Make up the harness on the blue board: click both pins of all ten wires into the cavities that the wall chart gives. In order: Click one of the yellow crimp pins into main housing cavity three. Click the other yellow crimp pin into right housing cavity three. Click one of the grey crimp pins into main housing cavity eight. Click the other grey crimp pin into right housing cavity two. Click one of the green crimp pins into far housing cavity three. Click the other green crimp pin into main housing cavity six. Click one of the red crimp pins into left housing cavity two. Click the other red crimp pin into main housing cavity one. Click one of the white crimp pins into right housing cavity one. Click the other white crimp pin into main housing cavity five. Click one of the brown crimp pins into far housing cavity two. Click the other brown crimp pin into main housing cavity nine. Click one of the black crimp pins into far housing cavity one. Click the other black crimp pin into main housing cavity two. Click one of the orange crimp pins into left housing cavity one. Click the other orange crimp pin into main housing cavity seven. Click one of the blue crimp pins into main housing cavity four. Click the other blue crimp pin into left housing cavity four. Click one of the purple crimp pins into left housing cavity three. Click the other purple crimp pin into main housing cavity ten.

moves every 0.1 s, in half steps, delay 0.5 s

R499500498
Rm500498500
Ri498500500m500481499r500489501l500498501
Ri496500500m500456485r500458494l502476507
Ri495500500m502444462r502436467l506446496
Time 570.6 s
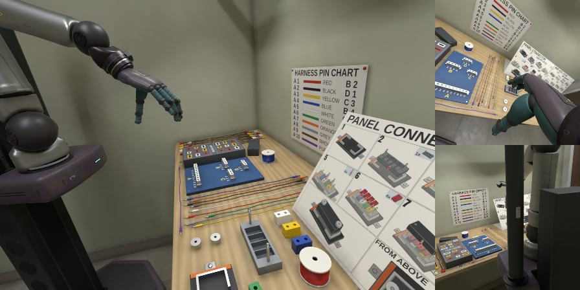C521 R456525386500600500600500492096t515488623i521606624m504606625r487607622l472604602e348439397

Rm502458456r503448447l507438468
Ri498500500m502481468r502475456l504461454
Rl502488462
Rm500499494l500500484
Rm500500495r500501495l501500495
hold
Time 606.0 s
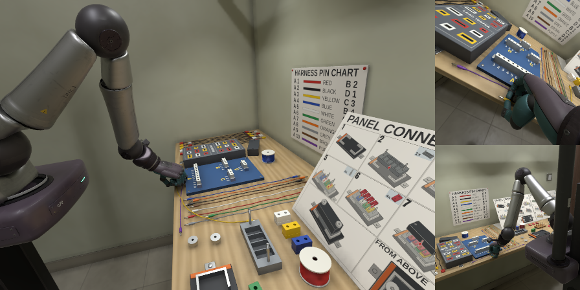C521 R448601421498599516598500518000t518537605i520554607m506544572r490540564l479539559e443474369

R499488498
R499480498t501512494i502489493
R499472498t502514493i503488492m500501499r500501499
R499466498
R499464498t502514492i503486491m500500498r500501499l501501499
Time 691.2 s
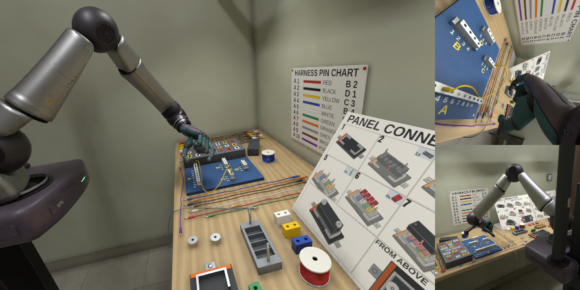C521 R474572412491575434599500487041t513508618i515586619m506543574r490540566l479539559e429468389

R547502458520542486500
R547502460519542484500
R547502460518542482500e520512473
R546500461518542482500
R546500461517540481500
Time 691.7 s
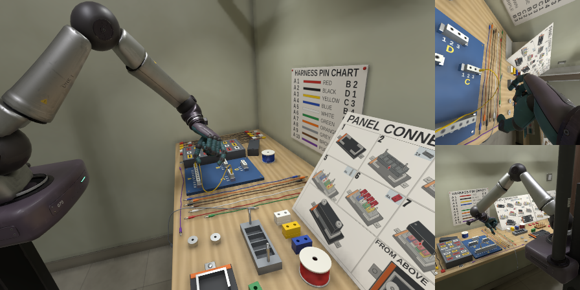C521 R484572405479585453591499458041t515508618i515586619m506543574r490540566l479539560e433468382

R546500461517540479500
R546502461517540479500
R546502461517540479500
R544504462516540477500
R545506463515540475500
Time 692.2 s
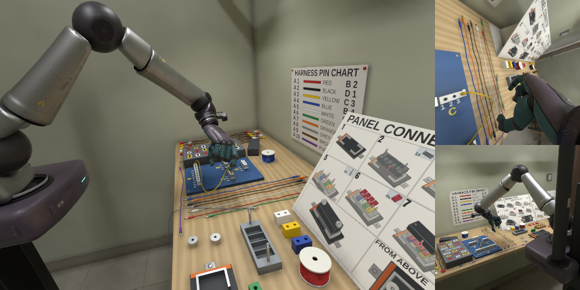C521 R494573398477593472574497432041t515508618i515586619m506543574r490540566l479539560e437470376

R541510465517540474500
R540516468517538474500
R533528471517538474500
R528538476517538474500e519522489
R519546480517538474500e519522493
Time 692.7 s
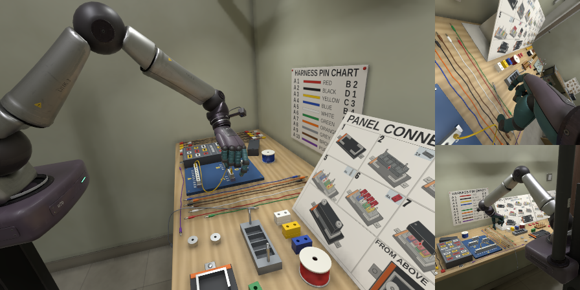C521 R505574390487599490548497412041t515508618i515586619m506543574r490540566l479539560e440471373

R512550488517536474500e516522497
R503558492517534474500e515522504
R498562496515530475500
R498546496510520484500
R496526497
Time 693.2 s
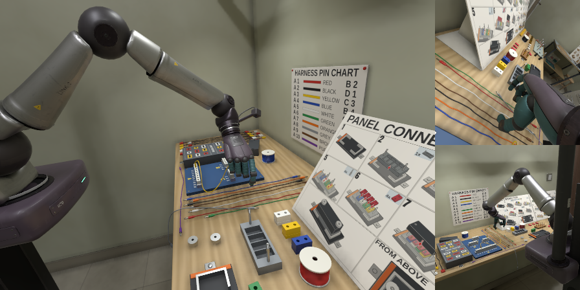C521 R514579385505600503522502402041t515508618i515586619m506543574r490540566l479539560e443474371

hold
hold
hold
R516512506
R530524512
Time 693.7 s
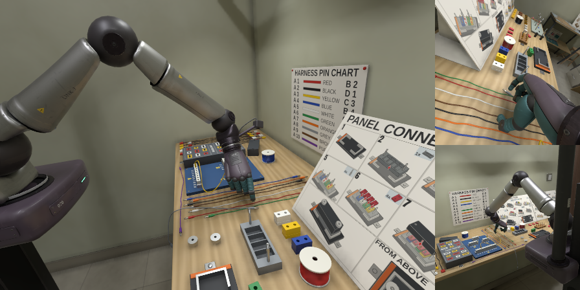C521 R515590384521597510502510401041t515508618i515586619m506543574r490540566l479539560e445479371

R530530512
R517528508
R504522500
R497516499
R491510500
R482504504
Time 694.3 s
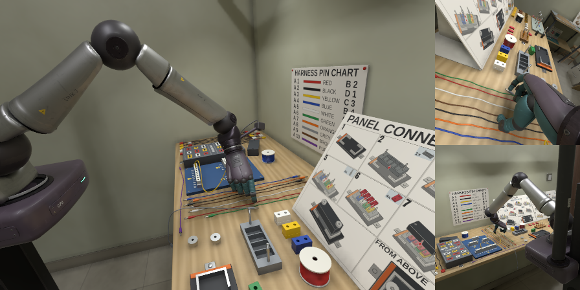C521 R517593385522597510501510401041t515508618i515586619m506543574r490540566l479539560e447482372

R475504503
R470504501i499500501
R471504496
R473504490i498501501
R480504481e498490487
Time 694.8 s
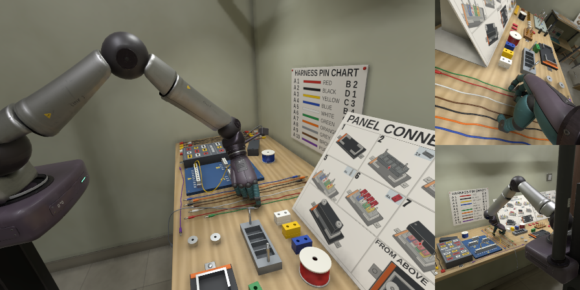C521 R519597386522597510501510401041t515508618i516586618m506543574r490540566l479539560e449486374

R486504476e500492482
R491504471i498504501e502494481
R494504469e501496484
R496504469i499506501e501496484
R495504471i499507501
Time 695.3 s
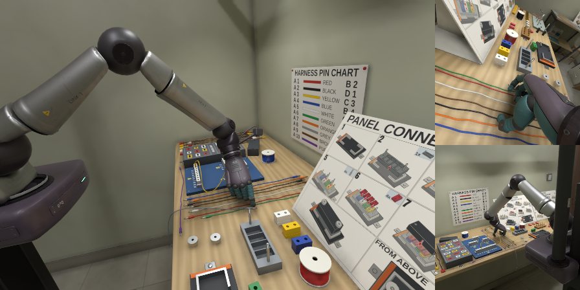C521 R515597386522597510501510400040t515508618i516584619m506543574r490540566l479539560e447483374

R496496482i500509500
R497488493t500502497i500502494
R496476502t501511489i502491489
R495468504502502499500t501511489i502487490
R493470499500506500500t501510492i502488494
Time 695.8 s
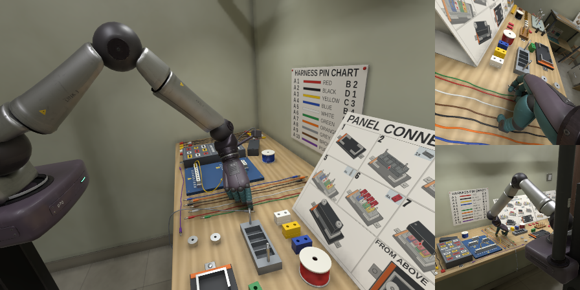C521 R513597381522597510501510401039t515508618i514582619m506543574r490540566l479539560e447481372

R494476492498512501500t501507497i501491498
R494482483496516502500t501510499i501488500
R495488480496518502500i501488500
R493492477496518500500t501506500i501489500
R493496477496516500500t501506500i501495500
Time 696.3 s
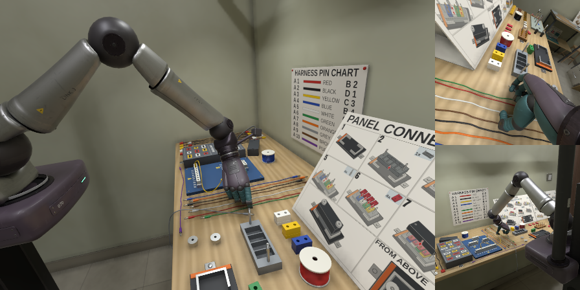C521 R513594380522597510501510401027t516517609i516576609m506543574r490540566l479539560e446479370

R493498477496516500500t500506500i500497500
R493500477495516503500t500505500i500499500
R493502477495518503500t500499498i501494497m500500499r500500499l500500499
R493504477494518501500t501501497i502492496m500500498r500500498l500500498
R493506477494518501500t500500498i501496497r500500499l500500499
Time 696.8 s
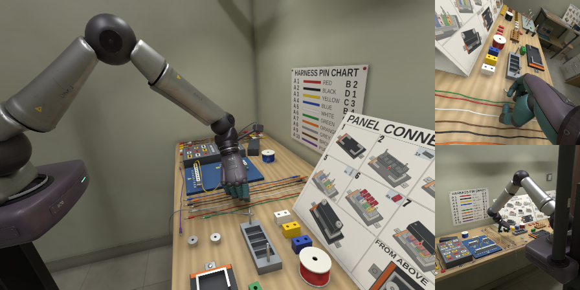C521 R512591377522597506491508401008t517529606i518560608m506543574r490540566l479539560e445478370

R493506477494516501500t500500501i499504501m500501500e512516497
R493508477494516501500t499498502i498509503m500500502r500500502l501500501
R494508478496516500500
Ri499505501
R497502493497506499500
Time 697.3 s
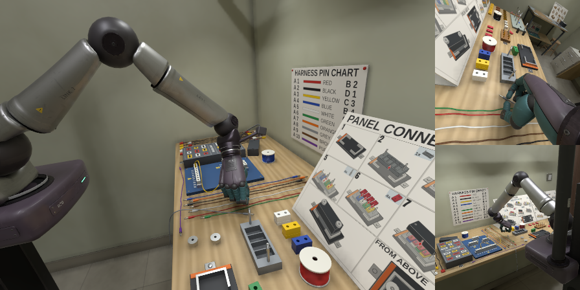C521 R511591373522598500478504402000t518534605i519554606m506543573r490540565l478539559e446479371

R498500496
hold
hold
hold
R493514499500496500500
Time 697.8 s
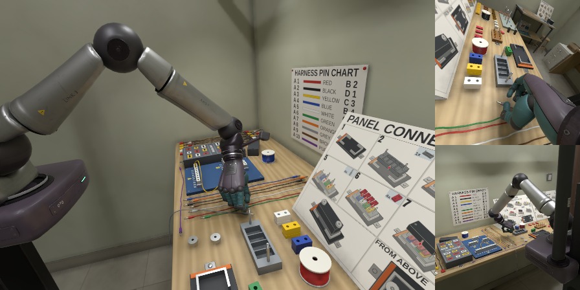C521 R510593368521598493468501405004t517533606i518560608m506543575r490540566l479539559e448482370

R488528499500494500500
R488538499500494500500
R493538499
R497530499
R497524499
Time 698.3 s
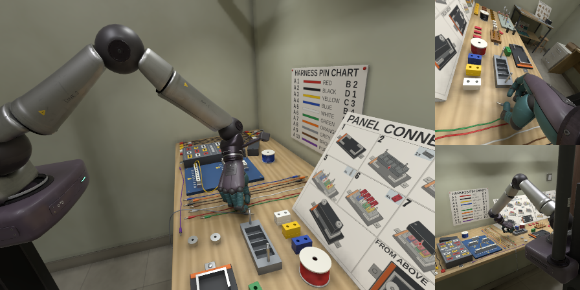C521 R510593368521597492467500406004t517533606i518561608m506543575r490540566l479539559e448483371

R499516498
R497512499
R499508498
Rt501499501
Rt500504501i500496501
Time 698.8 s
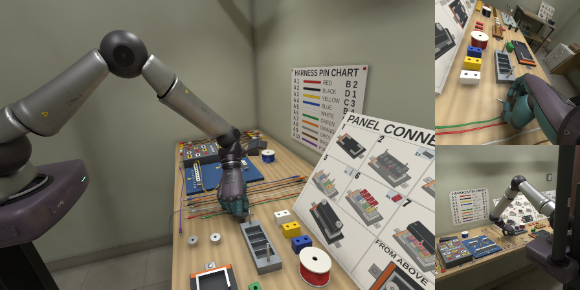C521 R509600368521597493470500405004t517533606i518561608m506543575r490540566l479539559e449486372

hold
R497508499i500496501
Ri500495501
hold
Ri500495500
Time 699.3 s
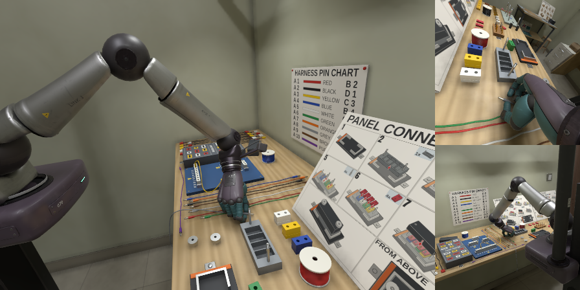C521 R509601368522597493470500405004t517533605i518562607m506543575r490540566l479539559e450487373

Rt500497500i500499500
Rt501501499i501497498m500500499r500500499
Rm500500498r500501498l500500499
Rt500503499m500500497l500500498
Rt500502500r500501498
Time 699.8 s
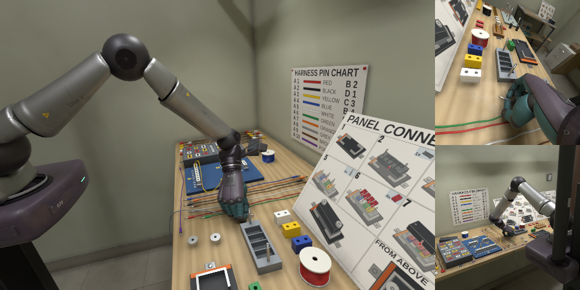C521 R509601368522597493470500405000t517537606i519556608m506543574r490540566l479539559e450487373

hold
Rt500503499i500496499m500500498r500500498l500500499
R497500499
R497492499t500504499i500495499m500501498r499500498l500501498
R497484499t500505498i501495498
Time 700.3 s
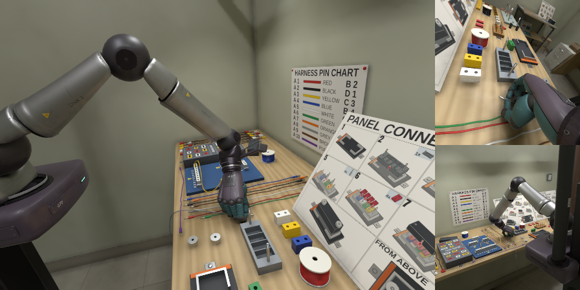C521 R509602368522597493470500405000t518537605i519555606m506543573r490541565l479539558e450487373

R497474499t500507497i501494497m500500499r500500498
R499466498t501508497i502493496m500500498r500501498l500500499e492480488
R499464498m500500497r500501497l500500498
R499474498i501492496m500500497
Rm500500497r500501497l501501498
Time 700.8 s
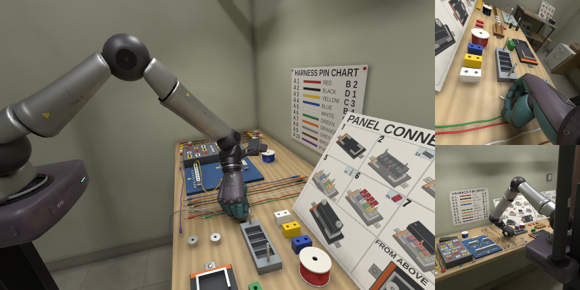C521 R509601368522597493470500405000t518537605i519554607m506543570r490541562l479540556e450487373

Rm500500497l500501498
hold
hold
Rm500501499r500501499l500500499
hold
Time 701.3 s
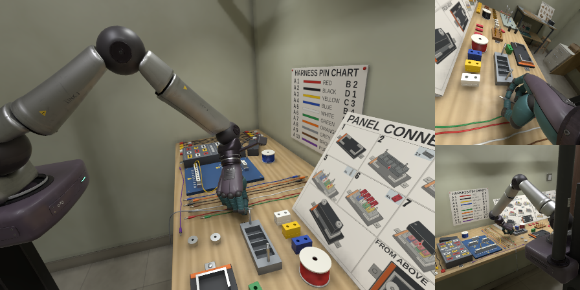C521 R509596368522597493470500405000t518538606i521554608m506544567r490542559l478540554e448483371

R495480498501498502500
R488448499502496508500
R481418498503492512500
R476402496504490514500
R471400496504488514500e459436469
